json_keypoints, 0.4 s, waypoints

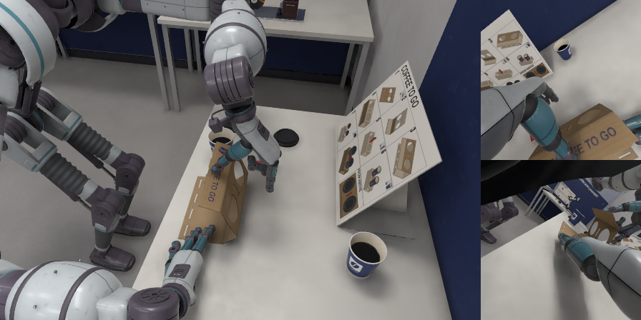R 617 -480 760, 13 22 -97, -3 98 22, 35, tips 72 128 92, 38 178 119, 6 190 125. L 694 -278 931, -33 -2 -94, -94 -5 33, 84, tips 22 14 152, 22 -126 154, 8 -54 93. Camera 792 -825 1521, -14 71 -69, 98 20 0
{"right": {"points": [601.0, -506.5, 875.8, 618.1, -507.2, 753.8, 616.4, -453.2, 765.8], "thumb": [72.4, 127.9, 91.6], "index": [37.7, 177.6, 119.3], "middle": [6.3, 189.7, 125.2]}, "left": {"points": [734.2, -275.3, 1043.8, 645.6, -280.7, 947.9, 743.0, -275.2, 913.4], "thumb": [21.8, 13.9, 151.6], "index": [21.8, -126.2, 153.9], "middle": [8.3, -54.1, 93.2]}}

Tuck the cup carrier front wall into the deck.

{"right": {"points": [601.0, -502.1, 870.5, 618.0, -500.9, 750.1, 616.8, -461.4, 756.9], "thumb": [72.4, 127.9, 91.7], "index": [37.7, 168.6, 128.2], "middle": [6.3, 186.8, 129.2]}, "left": {"points": [678.4, -278.8, 1008.5, 588.4, -283.8, 913.8, 685.6, -278.2, 878.0], "thumb": [22.2, 13.9, 151.7], "index": [22.1, -129.5, 153.0], "middle": [8.3, -54.0, 93.1]}}
